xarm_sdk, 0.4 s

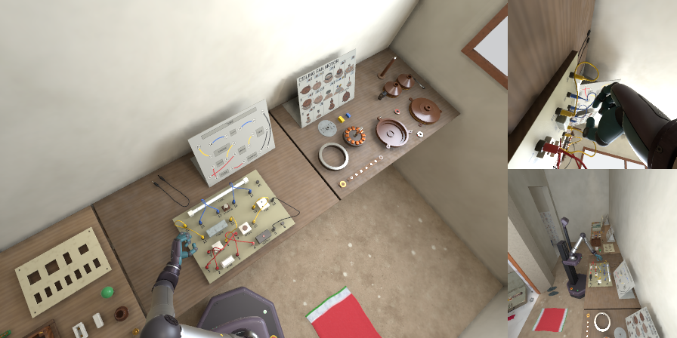R 506 78 98, 26 -88 -39, 96 24 11, 10, tips 18 29 106, 17 65 108, 7 44 74, -10 41 66, -21 39 60. Base. Camera 276 1 1323, 35 -21 -91, -31 -95 9
arm.set_servo_cartesian([505.9, 77.9, 98.5, 164.3, 66.0, 89.6])
arm.set_gripper_position(92)
arm.move_thumb(17.6, 29.0, 106.5)
arm.move_index(17.4, 65.2, 108.1)
arm.move_middle(6.6, 43.5, 74.4)
arm.move_ring(-9.9, 40.5, 65.9)
arm.move_little(-21.5, 38.8, 59.6)
base.move(0.0, 0.0, 0.0)

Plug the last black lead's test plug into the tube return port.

arm.set_servo_cartesian([507.7, 87.7, 103.8, 165.6, 64.4, 90.3])
arm.set_gripper_position(93)
arm.move_thumb(17.6, 28.0, 106.5)
arm.move_index(17.2, 65.9, 108.2)
arm.move_middle(6.5, 43.6, 74.6)
arm.move_ring(-9.9, 40.6, 66.0)
arm.move_little(-21.4, 38.9, 59.2)
base.move(-0.1, 0.0, 0.0)
